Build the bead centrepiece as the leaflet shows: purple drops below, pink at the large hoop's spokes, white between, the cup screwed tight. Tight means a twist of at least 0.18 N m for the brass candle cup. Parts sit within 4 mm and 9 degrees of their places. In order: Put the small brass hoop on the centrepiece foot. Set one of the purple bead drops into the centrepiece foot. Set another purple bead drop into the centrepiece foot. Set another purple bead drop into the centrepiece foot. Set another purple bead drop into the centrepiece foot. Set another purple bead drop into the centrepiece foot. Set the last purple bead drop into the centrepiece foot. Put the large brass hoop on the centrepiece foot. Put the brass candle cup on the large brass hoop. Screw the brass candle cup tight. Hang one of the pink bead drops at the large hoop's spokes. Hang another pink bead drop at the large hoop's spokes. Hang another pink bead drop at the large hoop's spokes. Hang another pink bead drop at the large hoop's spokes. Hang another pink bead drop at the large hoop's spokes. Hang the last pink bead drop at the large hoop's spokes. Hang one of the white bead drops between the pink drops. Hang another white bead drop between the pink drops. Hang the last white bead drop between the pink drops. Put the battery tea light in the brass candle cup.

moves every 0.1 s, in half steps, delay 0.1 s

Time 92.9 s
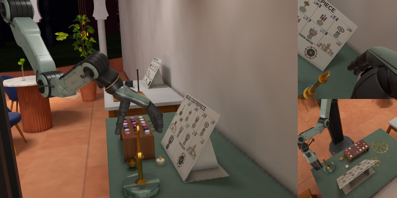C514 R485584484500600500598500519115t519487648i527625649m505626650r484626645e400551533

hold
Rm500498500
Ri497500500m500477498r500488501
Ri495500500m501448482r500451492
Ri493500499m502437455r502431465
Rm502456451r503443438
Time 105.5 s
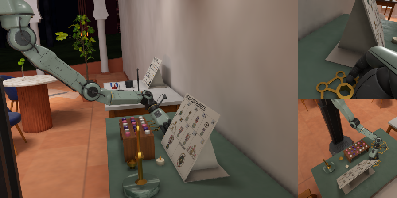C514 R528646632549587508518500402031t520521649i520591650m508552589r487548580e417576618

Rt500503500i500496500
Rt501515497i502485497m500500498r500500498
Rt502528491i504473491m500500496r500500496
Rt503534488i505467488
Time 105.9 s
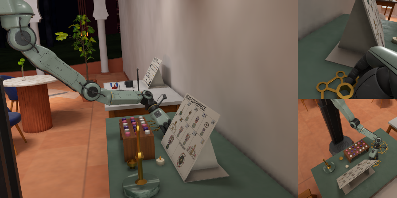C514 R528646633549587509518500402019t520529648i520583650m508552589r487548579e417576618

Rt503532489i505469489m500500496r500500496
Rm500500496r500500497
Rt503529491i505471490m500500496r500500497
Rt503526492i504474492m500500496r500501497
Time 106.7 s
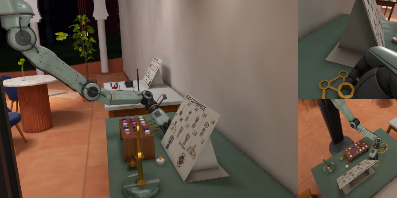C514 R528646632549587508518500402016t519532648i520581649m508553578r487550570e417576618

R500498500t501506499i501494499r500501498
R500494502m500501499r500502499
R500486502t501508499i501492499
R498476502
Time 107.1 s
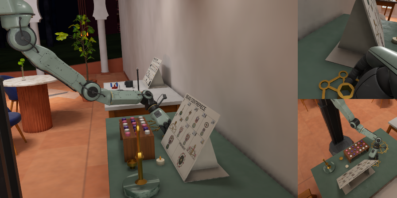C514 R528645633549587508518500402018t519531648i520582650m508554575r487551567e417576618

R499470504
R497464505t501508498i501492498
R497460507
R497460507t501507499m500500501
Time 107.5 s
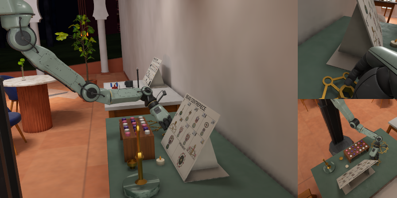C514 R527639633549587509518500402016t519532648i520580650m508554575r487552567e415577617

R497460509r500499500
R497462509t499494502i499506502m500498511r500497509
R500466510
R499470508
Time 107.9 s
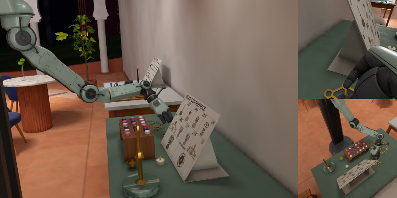C514 R527630635549587509518500402007t520537648i521575649m508553579r487550570e414578618

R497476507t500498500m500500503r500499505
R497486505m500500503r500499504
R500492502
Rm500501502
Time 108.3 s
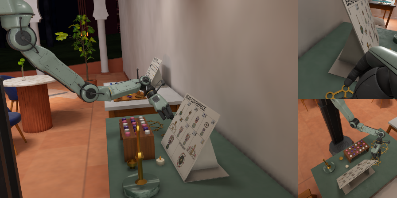C514 R526625637549587509518500402014t519532649i520580650m508551587r487548579e414578618

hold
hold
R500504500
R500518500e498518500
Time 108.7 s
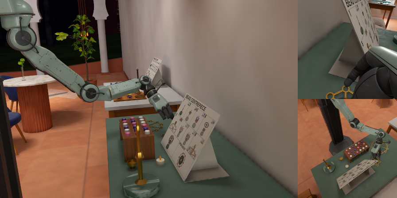C514 R526624637549587509518500402015t519532649i520580650m508552589r487548580e414578618

R500534500e498536500
R500542500e498544500
R500536502e500542500
R500524500e500530500
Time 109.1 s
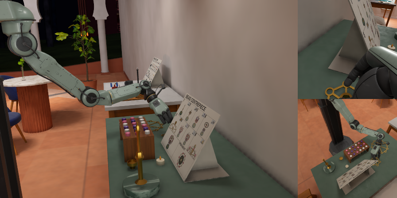C514 R526632637549587508518500402015t519532649i520580650m508552589r487548580e414584618

R500510500
hold
hold
hold
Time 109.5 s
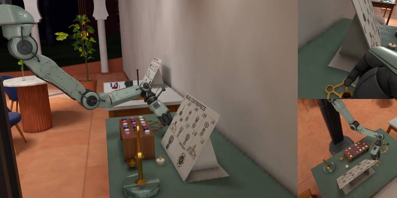C514 R526634637549587509518500402015t519532649i520580650m508552589r487548580e415588618

R500502500500502500500
R500504498500506500500t500499500i500501500
R500508498500510502500t500496500i499504500
R500512498499512504500t500499500i500501500
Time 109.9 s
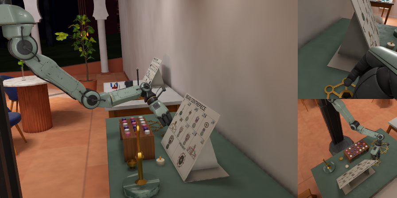C514 R526635637549587507514500401016t519532649i520581650m508552589r487548580e415587619

R499514496499516506500t500497500i499503500
R499516494499520506500t500499500i500501500
R501516494499518506500t500496500i499504500
R501512496501514506500t500499500i500500499
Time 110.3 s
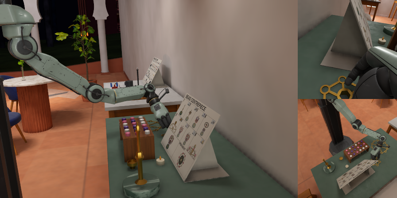C514 R526639635546589500501499400020t519529649i520583650m508552589r487548580e421580622

R499508496501510504500t500497500i499503500
R498504498500506502500t500494500i500506500
R498502500t500492500i500508500
R500500500
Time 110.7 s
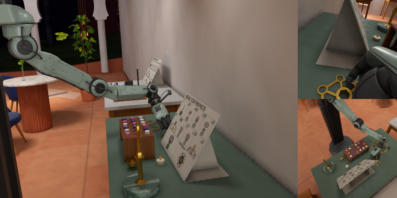C514 R526640634544590497495500400027t519524649i520589650m508552589r487548580e425573625

hold
hold
R500502500t501500500
R500506500t501502500i500498500
R500512500t500502500
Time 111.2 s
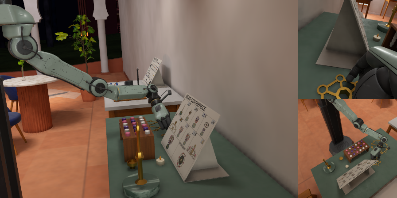C514 R526641634544590497495500400034t519519649i520592650m508552589r487548580e426573625

R500518498t500502500
R500520498t500502500i500498500
R502518500t500507499i500493499m500500498r500500498
R502512500t500502500i500498500m500500501r500501500
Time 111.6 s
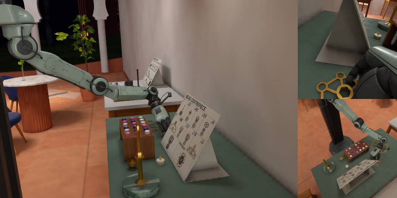C514 R526644634544590497495500400030t520522649i520590650m508552589r487548580e427571626

R500508500t500505499i500495499m499500500r500500499
Rt500498500i500502500m499500501r500500501
hold
Rt499497501m500500501
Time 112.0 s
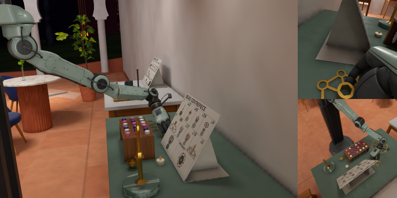C514 R526646634545589498495500400023t520526648i520586649m508552589r487548579e428568626

Rt499496501i499503501
Rt499498501i499501501
R498506500t500503500i500497500m500500499
Rt500509499i501492499m500500497r500500497
R496508499t500512498i501489498m500500496r500500496
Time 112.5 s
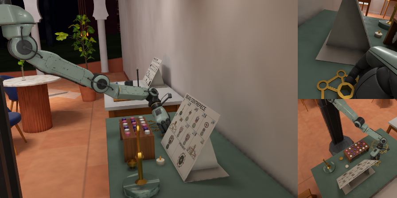C514 R526646634545589497495500400026t520525649i520588650m508552589r487548580e428568626

R495508497t499508499i500493499m500500496
Rt499502500i500498500m500500496r500500497
R496508499t498498500i499503500m500500496r500500497
Rm500500499r500501499
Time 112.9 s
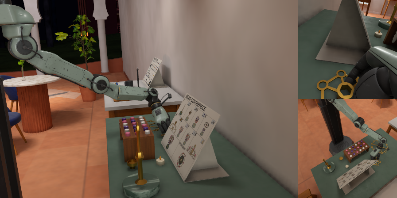C514 R526646634545589498495500400018t521530648i520583649m508552584r487548575e428569626

Rt498499500m500500503r500500502
Rt498501500i500500501m500500504r500500503
Rt498504500i500496500m500500502r500500501
Rt499508499i501492499m500501497r500501497
Rt499509498m500500496
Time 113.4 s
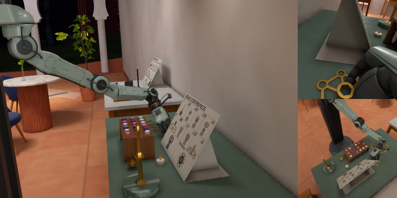C514 R526646634545589497495500400019t521529648i520584650m508552585r487549576e428569626

Rt499510498i501491498m500500496r500500497
Rm500500496r500501497
Rr500501497
Rm500500497r500501497
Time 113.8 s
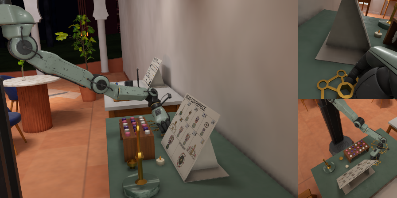C514 R526646634545589497495500400018t521531648i521583649m508552580r487550572e428569626

Rm500501497r500501497
hold
R498506498
R498504498
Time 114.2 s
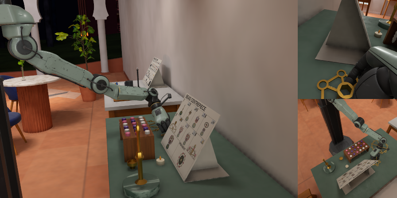C514 R526646634545589498495500400018t521530648i520583649m508553576r487551568e428569626

R498498498
R498494498
R500490498t499507499i501493499
R502486500t500504500i500496500
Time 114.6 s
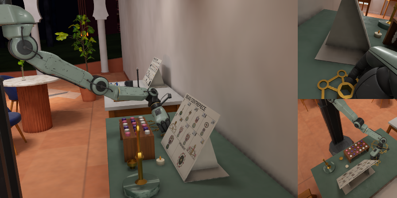C514 R526646634544590498495500400018t520531648i520582649m508554576r487551568e427571626

R500490500t501502500i500498500m500500502r500500502
R498494502m500500503r500499503
R498496500t501505499i501496499
Rt500506499i501494499
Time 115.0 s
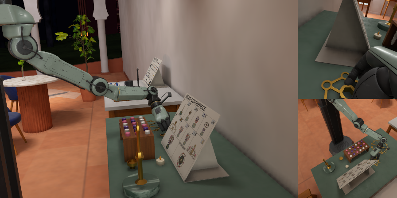C514 R526644634544590497495500400016t520532649i520582650m508553578r487551569e426572625

Rt500506499i501494499r500500499
Rt500506499i501494499m500500498r500501498
Rt500508498i501492498
Rt500514496i501487496
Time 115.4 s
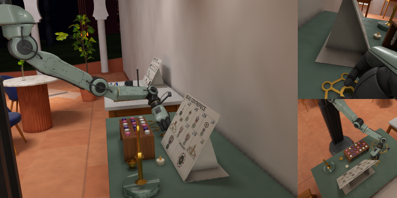C514 R526643634544590497495500400013t521534648i521579649m508554578r487551569e426572625

Rt500510498i501491498
R500500500t499501500i500499500
R500498500500498502500t499493502i500505502m500500501
R500492502500494502500i500506501
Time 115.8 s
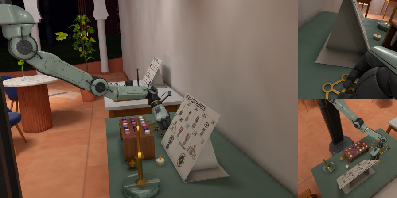C514 R526642634545590497495500400003t522542647i521574648m508553577r487551569e426572625

R500482502500488502500t499497501i500502501
R498476502499482504500t499496500i499503500m500499504r500498504
R496476501499476506500m500500507r500498507
R496478503499472508500t499493500i499506500m500501505r500498508
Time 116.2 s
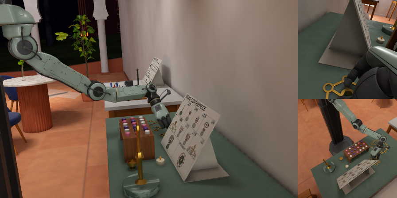C514 R526639635542591501504499400012t521535648i521579650m508553579r487551570e422578623

R496480503499472508500t499497500i499503500m500501505r500499506
R496482503499476506500t499495500i499505500
R496486503499482504500t500493500i499506500r500500502
R498490502499486504500t500490500i500509500m500500502
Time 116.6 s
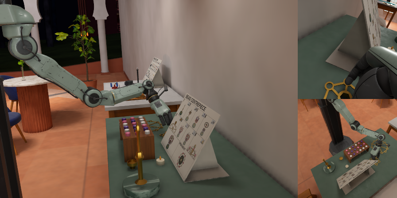C514 R525635636536593508524500403021t520529648i520585650m508553586r487548578e417585618

R500494502498492502500m500500502r500500501
R500498500i500503500
Rm500499502
hold
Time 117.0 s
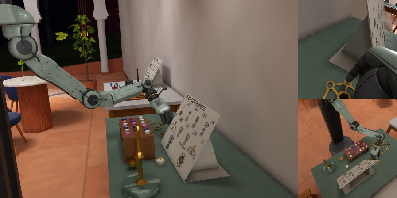C514 R524633636533594510531499405034t519520648i520593650m508553588r487548579e416586617

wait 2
Rt500496501i501505501m499500505
Rt500487502i504513502m498506526
Rt500477501i507524501m498532550
Rt500475498i507521499m501560550
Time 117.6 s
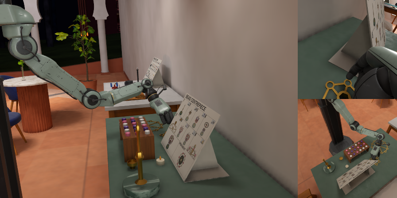C514 R524633636533594510531499405050t519510650i523604651m506554609r487548579e416586617

Rt500482497m502563529
Ri504508498m501540508
Rm501517500
hold
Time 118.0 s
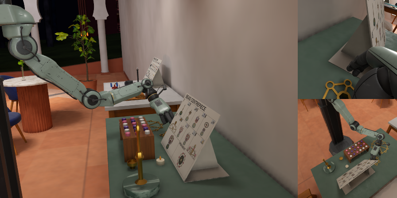C514 R524633636533594510531499405115t519487648i529623650m508622650r487548579e416586617

hold
Rm500501500
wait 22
R500500500500498500500t500502501i500498501m500498500
R500500498t500505501i500496501
R499500496500498502500t500504501i500495501m500495500
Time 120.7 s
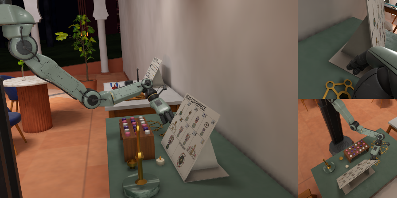C514 R524633636533594510531499405115t519487648i530625649m508625650r487548579e416587617

R497502496t500504501i500498500m500498500
R497504496500498500500t501516504i500493502m500492501r500500498
R499506496500498500500t501500500i500499500m500497500r500500501
R499508496500498502500t500500499i500496499m500495500r500500501
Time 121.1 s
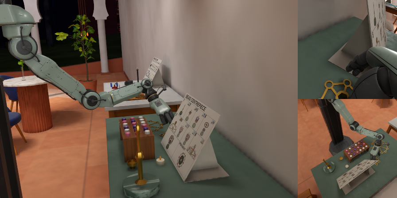C514 R524634636532594510532499405105t519496650i530619651m508620650r487548579e416587617

R500510498500498502500t500499498i500495499m500495500
R500512498500498500500t500506499i500492499m500491500
R499512496t500509500i501491500m500490500
R499516496t500510500i501490500m500490500
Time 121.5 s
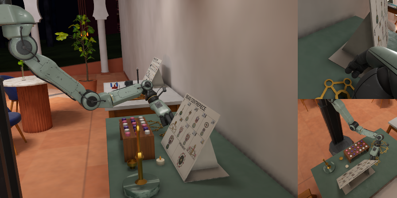C514 R524636635531594511534500406093t520499649i530611650m508612650r487548580e415588616

R500520498t500511500i500490500m500490500
R500522498t500510500i500489500m500489500
R500520498t500509500i500489500m500489500
R500514498t500509500i500495500m500495500
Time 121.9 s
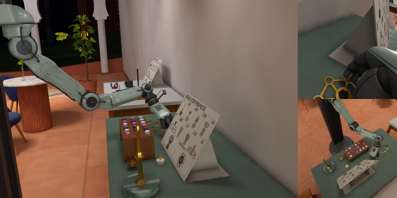C514 R524640634531594511534500406066t520512649i531598650m508598650r487548580e415588615

R500508498t500501500
R500504500t500511498i499493499m500493498r500500497
Rt499500500i500498500m500498500r500500499
Rt500501500r500500501
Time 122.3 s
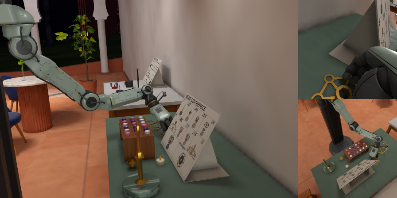C514 R524643634531594511534500406051t520520649i531591650m508591650r487549579e415589615

hold
Rt500501500m500500499r500500501
R500502500m500499500
R500504500i500498500m500498500
R500506500t500502500m500499500
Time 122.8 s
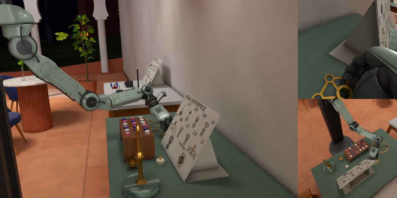C514 R524643634531594511534500406049t520522649i531590650m508590649r487548580e415589615

R500508498t500508499i500496499m500497499r500500498
R500508498t500502500i500499500m500499500r500500499
R500506500t500504500i500497500m500497500
Rt500498500i500501500m500500501r500500501
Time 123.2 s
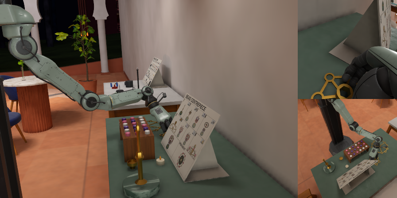C514 R524644634531594511534500406041t520527648i531587650m508588649r487548579e415589615

Ri500501500
Rt500498500m500501500
Rm500501500
Rt500501500i500499500m500498500
Rt500505500i500495500m500494500
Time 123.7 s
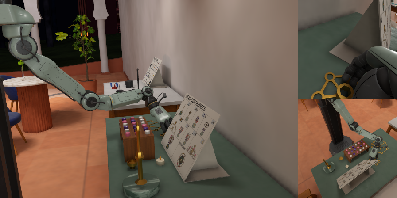C514 R524645634531594511534500406043t519525648i531588650m508588650r487548580e415588615

Rt500508500i500492500m500491500
Rt500510500i500490500m500495500
Rt500503500i500495500
Rt500502499i500499499m500497499
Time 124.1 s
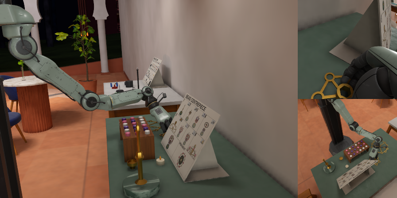C514 R524645634531594511534500406030t519532649i531580650m508581650r487548580e415588615

Rt501511497i499495498m500493497r500500498
Rt502521494i498490497m499489496r500500496
Rt502524493i498488497m499488496
Rm499488496r500500496
Rm500488496r500500497
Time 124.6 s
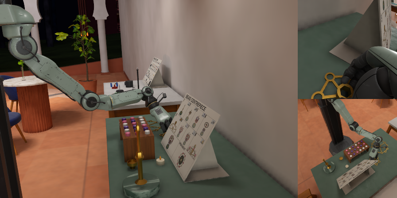C514 R524645634531594511534500406027t519533648i530579649m508579649r487549576e415588615

Rr500500497
Rr500501497
hold
Rr500501497
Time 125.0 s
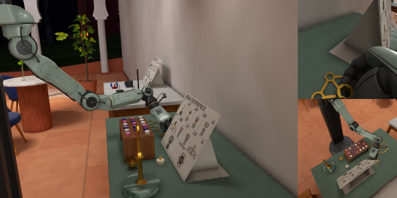C514 R524645634531594511534500406027t519533648i530579650m508579650r487549571e415588615

R500496500
R500492500r500501497
R500490500
R500488500
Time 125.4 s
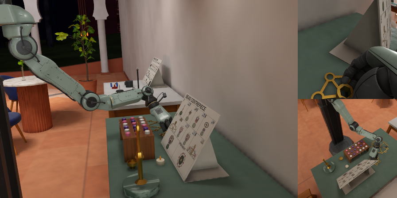C514 R524644634531594511534500406027t519533648i530579650m508579650r487550568e415588615

R500488498
R498488498
hold
Rt502523493m499486495r500501500
